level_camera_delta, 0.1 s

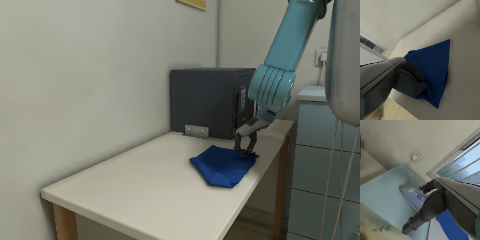R 677 -124 947, 0 100 0, 51 0 86, 96, tips 15 -12 123, 21 106 124, 4 106 125. L 229 325 860, 0 100 -1, 97 0 25, 0, tips 16 -41 122, 21 -55 124, 4 -57 124. Camera 1091, 0 23 97, 100 1 0

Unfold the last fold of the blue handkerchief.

R500500500 L497492499t500498499i499502499m500502500
